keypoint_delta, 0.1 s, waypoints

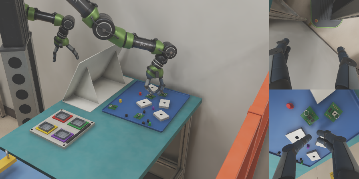R 112 775 1302, 5 100 -5, 97 -3 25, 13, tips 0 -16 145, 12 15 147, -12 15 146. L -432 750 1674, 12 99 1, -99 12 -8, 126, tips 0 75 145, 12 -74 147, -12 -74 147. Base. Camera 1695, 0 50 86, 100 -1 0

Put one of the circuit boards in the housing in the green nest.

R488508529500499496504499510t500499500i500499500m500502500 L500500499 B500500500
